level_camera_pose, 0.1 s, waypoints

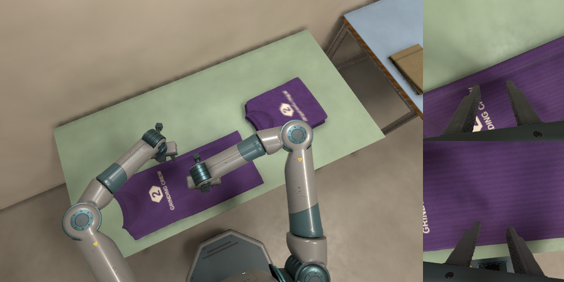R -61 1125 183, 0 100 1, 99 0 16, 49. L -239 1124 306, 0 100 0, 99 0 16, 49. Base. Camera 1234, -3 94 33, 100 3 0
R485781296500600501599500516049 L440781327500600500599500516049 B500500500

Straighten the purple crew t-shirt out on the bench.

R478782285500600500594500534049 L449782329500600500595500530049
